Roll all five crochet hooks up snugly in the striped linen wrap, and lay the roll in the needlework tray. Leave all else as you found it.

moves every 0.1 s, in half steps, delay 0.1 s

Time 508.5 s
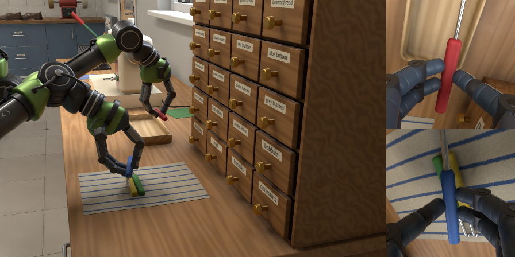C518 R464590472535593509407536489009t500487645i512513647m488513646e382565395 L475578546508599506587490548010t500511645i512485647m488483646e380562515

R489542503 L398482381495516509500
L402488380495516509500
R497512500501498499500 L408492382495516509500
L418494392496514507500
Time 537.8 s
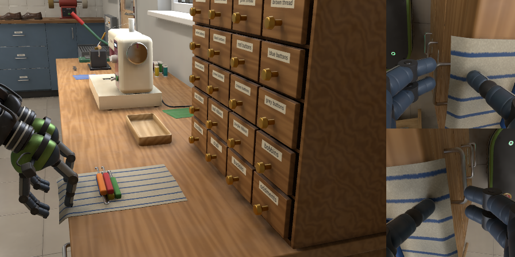C518 R432602447536593508411537474031t500474646i512523647m488523647e378551352 L423602476535593513588462528033t500526646i512477646m488477647e337560534

R504518507533494404500 L504520498526504406500t500498499
R505514510533496407500 L506516497526504409500
R502502510526496431500t500501500 L504504496518504432500
R499492507 L501494496
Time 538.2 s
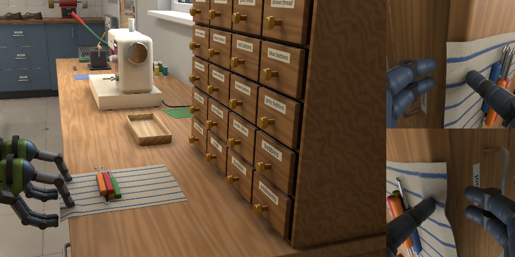C518 R434605447573565521438576481031t500475646i512523647m488523647e396551353 L424605476572564524561424519031t500524646i512477646m488477647e343560537

R497488503 L499490499504502484500
R499492501501500496500
hold
hold
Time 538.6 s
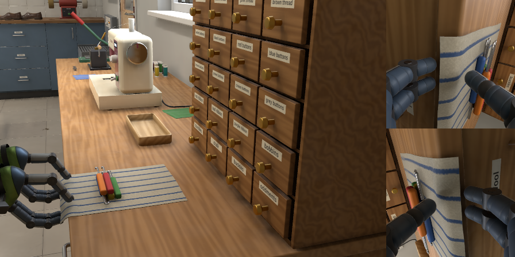C518 R434604448583550526452586486030t500476646i512523647m488523647e400553357 L425604476583550526548413515031t500524645i512477646m488477647e345561536

hold
L500500500
R499500499
hold
L500500500
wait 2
R500496500t500506500i500494500m500494500 L501496501t500495500i500505500m500505500
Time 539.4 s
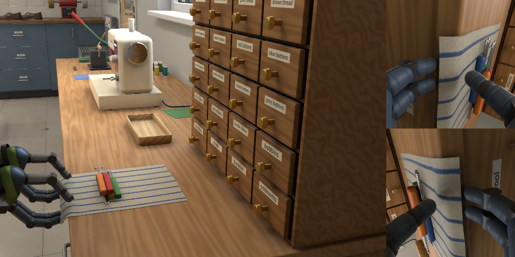C518 R434604448583550526452587486030t500476646i512523647m488523647e400553357 L425604476583550526548413515031t500524645i512477646m488477647e345561536

R501492501 L501494501
Rt500506500i500494500m500494500 L501494501t500495500i500505500m500505500
Rt500506499i500494499m500494499 Lt500495500i500505500m500505500
Rt500506500i500494500m500494500 Lt500495500i500505500m500505500
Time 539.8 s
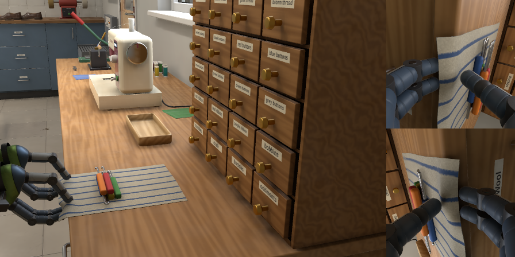C518 R434603448583550526452586485016t500483646i512516647m488516647e400553357 L425603476583550526548413515019t500518645i512482647m488482647e345561536

Rt500506500i500494500m500494500 Lt500495500i500505500m500505500
Rt500505500i500495500m500495500 Lt500495500i500505500m500505500
Rt500506500i500494500m500494500 Lt500495500i500505500m500505500
Rt500506500i500494500m500494500 Lt500495500i500505500m500505500
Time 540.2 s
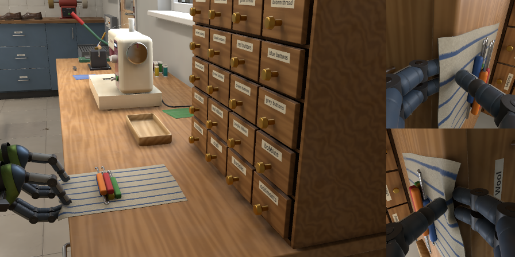C518 R434603448583550526452587485003t500490646i512509647m488509647e400553356 L425603476583550526548413515007t500512645i512488647m488488647e345561536

R500496500499500501500t500506500i500494500m500494500 L500496500500500503500t500495500i500505500m500505500
R506474503493500516500t500506499i500494499m500494499 L506474503495500517500t500495500i500505500m500505500
R514452505488500533500t500503499i500497499m500497499 L514448505490500534500t500495500i500505500m500505500
R528432508484500551500t500508497i500492497m500491497 L529430511483500550500t500495500i500501499m500501499
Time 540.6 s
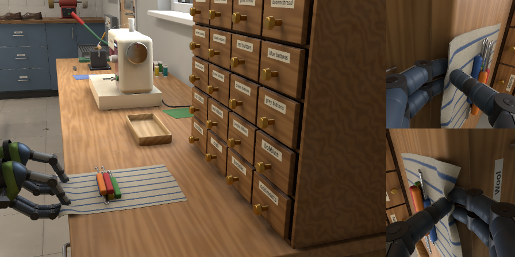C518 R434601448580555524448584483000t500494646i512507648m488508648e399552356 L425601476580555525552416516000t500507645i512490648m488491648e344561536

R541424512482500560500 L543422513482500560500t500495500
R551428516482500563500t500508496m500492496 L553428517480500561500t500494497i500508497m500507497
R559434520485500560500t500509496i500491496m500492496 L558434517479500560500t500494496i500509497m500509497
R569442524487500560500t500510495m500491496 L566446521480500559500t500494496i500510497
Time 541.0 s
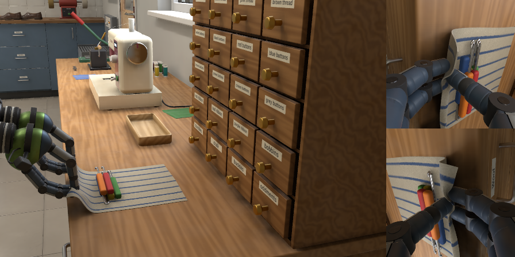C518 R440591450557581515423559476000t500494646i512506648m488506648e379550352 L432590478556581519577441524000t500504646i512491647m488492647e337560534

R580458526485498563500t500511495i500490496 L578462525479502563500t500492496m500509497
R590472530482496568500i500489495m500490495 L590476527478502567500t500491495i500509496
R588492529481496570500t500512494m500489495 L590494527478502570500t500490495i500510496m500509496
R580506526481496570500t500513494i500488495 L581508525476504569500t500489495m500510496
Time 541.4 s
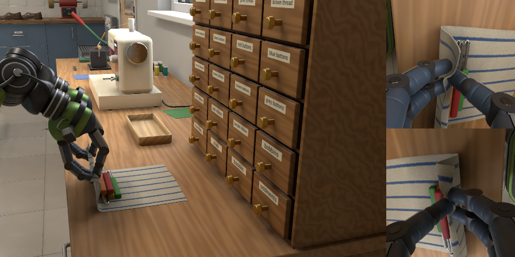C518 R454586454518598505406519473000t500494646i512506648m488506647e373563387 L446586482517598506593482530000t500505645i512493647m488494647e349565511

R564520520482496563500t500514493i500487494m500488495 L567522519480504561500t500488494i500511495
R550528514484496554500 L551532516483502553500m500510495
R533532509487498543500t500515492i500486493m500487494 L533534512487500543500t500487493i500512495m500511495
R517530505490500534500t500516491 L519532507490500534500t500486493
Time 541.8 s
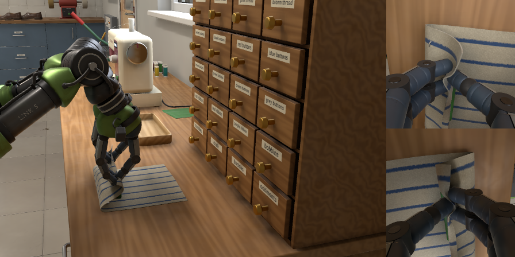C518 R463591457485599495406484471000t500494646i512506648m488505647e391565406 L455591485484599495594516529000t500505645i512494647m488495646e369564504

R507520501493500521500t500517491i500485493m500486493 L507522504493500521500t500485492i500513494m500512494
R501510501m500485493
Rt500518490i500484492 Lt500484491i500514493m500513494
Rt500519490i500483492m500484492 Lt500483491
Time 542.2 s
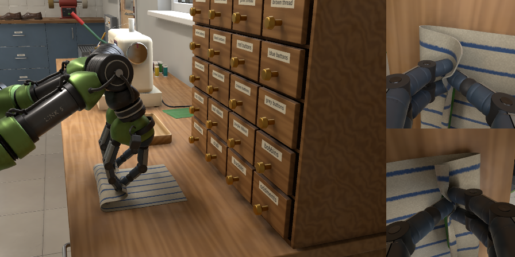C518 R464593458475597492408474471000t500495646i512506647m488505647e396565409 L456593486475597493592526528000t500504645i512494647m488495646e374563503

Rt500520489 Lt500482490i500515493m500514493
Ri500482491m500483491 Lm500515493
Rt500521488m500482491 L500500500t500481489i500516492m500515492
hold
Rt500512492i500490494m500491494 L500498500t500490493i500508495m500508495
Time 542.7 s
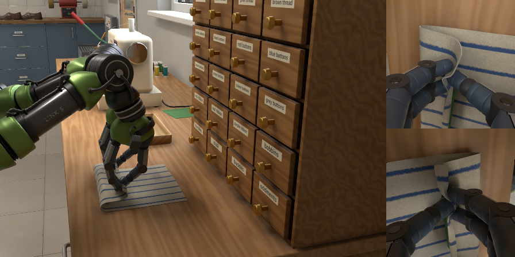C518 R464593458475597492408474471000t500495645i512506647m488505647e396565409 L456594486475597493592526529000t500504645i512494647m488495646e374563503

R500498500t500495498i500505498m500506498 Lt500507499i500494499m500493499
R504496501t500483500i500516499m500517499 L504496501t500518501i500484500m500483501
R510494501t500481501i500518500m500519500 L509494503t500521502i500482501m500481501
R520492505m500514501 L519492507t500515501i500487501
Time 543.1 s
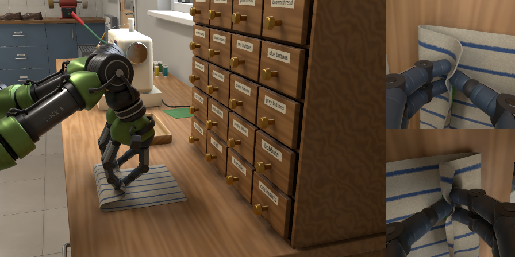C518 R464593458475597492408474471004t500489644i512510646m488510645e396565409 L456593486475597493592526529004t500510644i512489646m488489645e374563503

R531490510i500506501m500506501 L531490510500500497500t500506500i500495500m500495500
R549488516503500491500t500499500 L549488516501500490500t500501500i500499500
R564488520507500481500 L564488520505500480500
R578490525509500473500 L577490523509500473500
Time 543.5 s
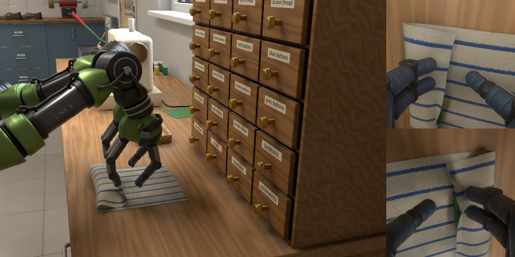C518 R469592459476597493408475471031t500475645i512523647m488524647e400564412 L461592487477597493593525529031t500525645i512477646m488477646e378562503

R588492529509500467500 L586492526510500469500
R584496527508500469500 L583494526509500470500
R573498522508500472500 L570498522508500474500
R547498514 L546500516507500481500
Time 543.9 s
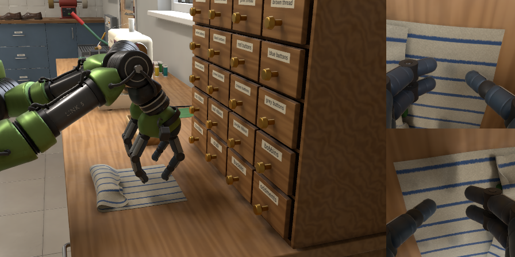C518 R483591464492600497405491470030t500476645i512523647m488524647e404563414 L475591491492600498595509529031t500524645i512477646m488477646e382561503

R521498507504500490500 L523500508
hold
R500498500 L500498500500500497500
hold
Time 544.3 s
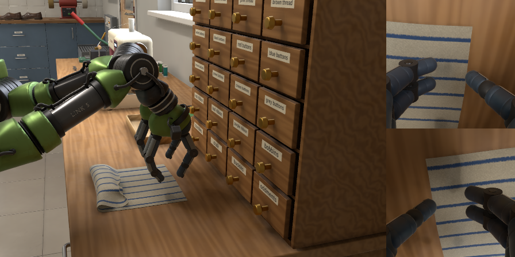C518 R490591466500600500405499470030t500476645i512523647m488524647e405563415 L481591493499600500596500530031t500524645i512477646m488477646e384561503

hold
R497514500 L496512499499500501500
R497528500499500501500 L494526497
R496540499499500504500 L493540499499500504500
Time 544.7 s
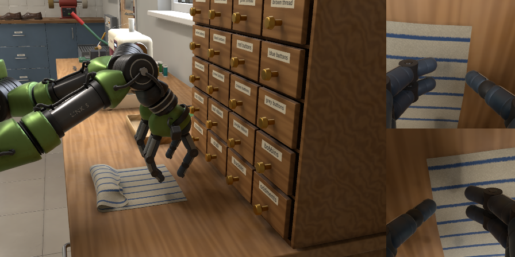C518 R490592466500600500405500470030t500476645i512523647m488524647e405563414 L481592493500600500596500530031t500524645i512477646m488477646e383561503

R497544500 L494544500
R499540499499500504500 L497540500499500504500
R499532499 L497532500
hold
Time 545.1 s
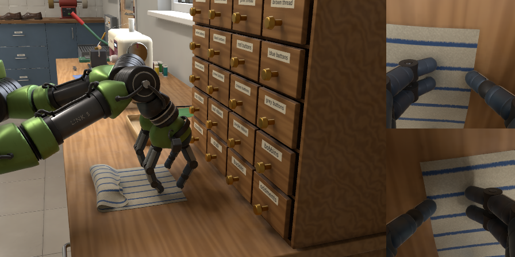C518 R489598465498600499405497470030t500476645i512523647m488524647e404563414 L481598493498600499596503529031t500524645i512477646m488477646e382561503

R497508500
Rt500499501 L497508500
hold
hold
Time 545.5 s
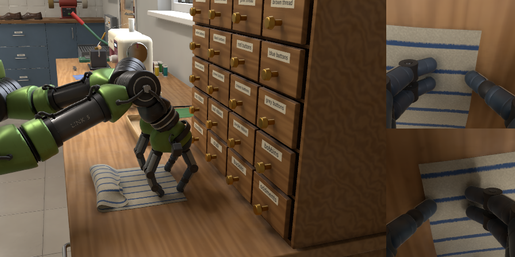C518 R490600465498600499405498470030t500477645i512523647m488524647e404563414 L481600493498600499596502529030t500524645i512477646m488477646e382561503

R493506499t500504501i500494500m500495500 L493508499t500497501i500505500m500504500
R489506497 L489508497
R484506496t500505500i500494499m500495500 L484508496t500496500i500505500m500504500
R483508495t500505500i500494500m500495500 L481508493t500496500i500505500m500504500
R483506495t500505500i500494500m500495500 L480508495t500496500i500505500m500504500
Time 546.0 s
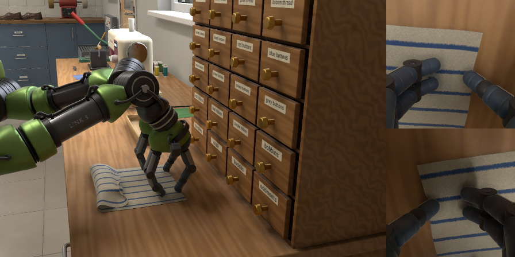C518 R489600465498600499405498470022t500480645i512518647m488519647e403564414 L480600493498600499596502530024t500521645i512481647m488480646e381562503

R484506493t500504500i500495500m500495500 L483508495i500505500m500504500
R486506495t500504501i500494500m500495500 L484508496t500497500i500504500m500504500
R489506495t500504501i500495500m500495500 Lt500497500i500504500m500504500
R490506496t500504501i500495500m500495500 L489508497t500497501i500504501m500504501
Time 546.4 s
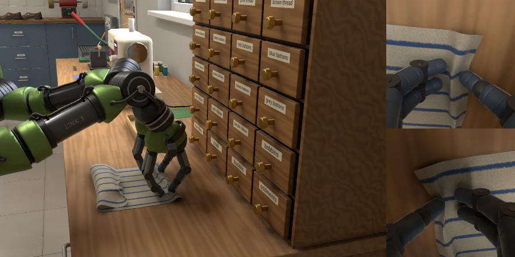C518 R487600465498600499405498470010t500485645i512511647m488513647e402564413 L478600492498600499596502530014t500517645i512488646m488485646e379562503

Rt500505500i500494500m500495500 Lt500497501i500504501m500504501
Rt500505500i500494500m500495500 Lt500497501i500504500m500504500
R494504497t500505500i500494500m500495500 L494506500t500496501i500505500m500505500
R486492495501500496500t500504501i500495500m500494500 L487494496501500496500t500496501i500505500m500505500
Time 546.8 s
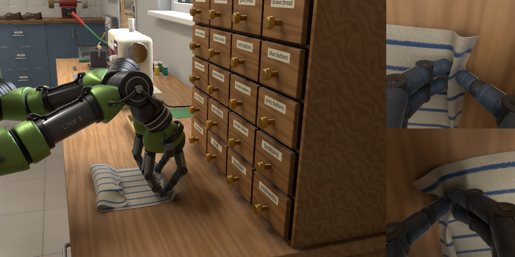C518 R486600464498600499405498470000t500491645i512505647m488508647e401564412 L477600492498600499595502530005t500514645i512492647m488490647e379562503

R476476494504500487500t500499500m500494500 L477478495504500487500t500496500i500505500m500505500
R470454491505500483500t500507497i500493497m500494498 L470454491505500483500t500495500i500505500m500505500
R470436491507500481500t500521489i500482491m500485492 L472436492505500483500t500494500m500506500
R479446493504500487500t500532480i500474485m500477486 L479446493504500487500
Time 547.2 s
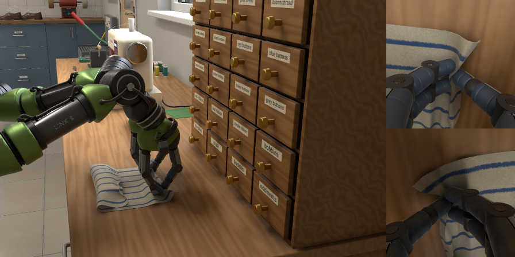C518 R483597464503600501405503470000t500491646i512503648m488503647e397565410 L475597491503600501595497530000t500510646i512497647m488495647e374563503

Rt500534477i500471482m500475484 L489470497503500494500t500492496i500508497m500507497
R496490499i500475483 Lt500479488i500518491m500517491
Rt500527481i500476484 Lt500468479i500526484m500526484
Lt500465476i500528482m500528482
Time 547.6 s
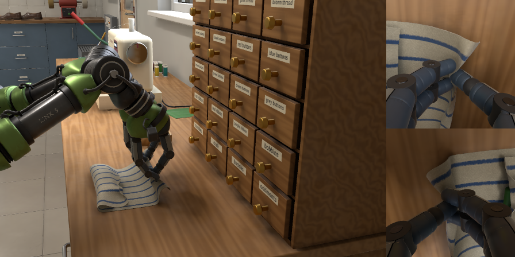C518 R481590463508600503405509470000t500499643i512499646m488499645e394565408 L473590491508600502595491529000t500508646i512498648m488497647e372564504

hold
hold
hold
hold
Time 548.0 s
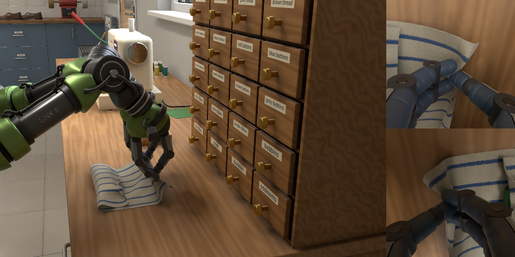C518 R481590463508600503405509470000t500499643i512499646m488499645e394565408 L473590491508600503595491529000t500507646i512498647m488498647e372564504

R500500500t500526481m500479487
R503500500t500517488i500486490m500489492
R504500501t500494498i500508498m500509499
R506498503t500477502i500520500m500525502
R506498503t500473503i500527501m500525502
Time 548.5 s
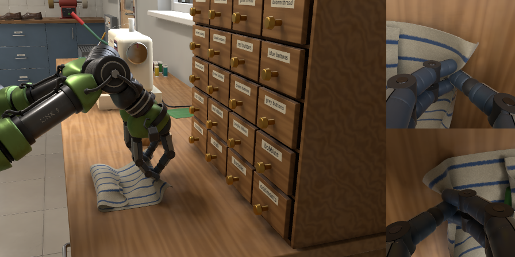C518 R482590463508600503405509470000t500497641i512502644m488503644e395565408 L473590491508600503595491529000t500507646i512498647m488498647e372564504

R506498503i500522502m500520502
Rt500490501
hold
R500498500
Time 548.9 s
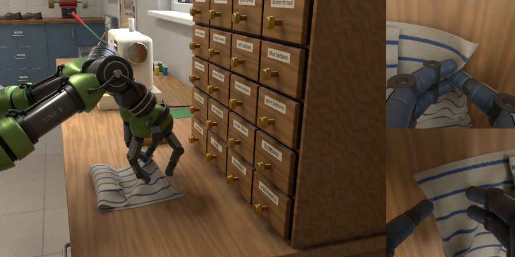C518 R483590463508600503405509470036t500472645i512525646m488525646e396565409 L473590491508600503595491529000t500507646i512498647m488498647e372564504

R500498500
Lm500527483
R500500500
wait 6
R503506508500500503500t500504500i500497500m500496500 L500502500
R509514517499500504500i500496500 L503508500
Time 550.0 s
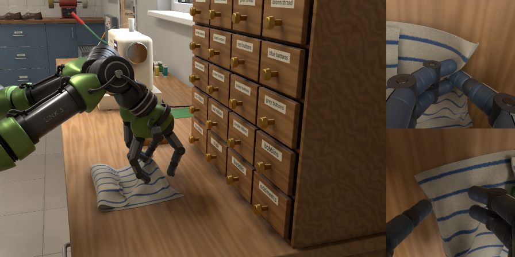C518 R483590464508600503405509470038t500472645i512527646m488527646e396565409 L473590491508600503595491529000t500507646i512498647m488498647e372564504

R513524524497500509500t500504500i500496500m500495500 L504512501500500503500
R515534525496500510500t500503500i500498500m500498500 L504514501
R512538522497500511500t500511497i500492498m500492498 L504514501499500504500
R507538515497500511500t500503499i500498499m500497499 L504512501
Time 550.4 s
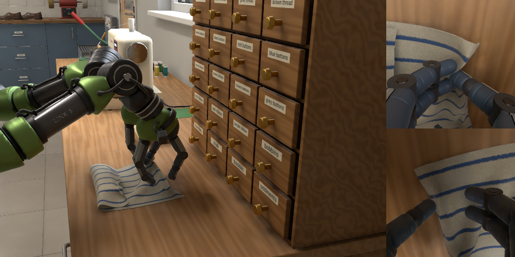C518 R485594467504600501405504470029t500476645i512523646m488522646e399564412 L473592491507600503595492529000t500507646i512498647m488498647e372564503

R503532508496500510500t500509497i500493498m500492498 L503510503
R500524503497500509500t500495502i500502502m500503502 L501510501499500501500
R499516501t500495502i500503502m500504502
R499506499m500505501
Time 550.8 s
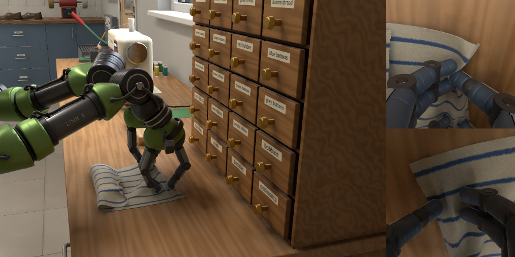C518 R486600469498600499405497470019t500482644i512519646m488518646e403564414 L474595491505600502595494530000t500507646i512498647m488498647e373564504

hold
Rt500495502m500502500
Rt500494502i500502500
Rt500493502
R499506499t500493502
Rt500493502
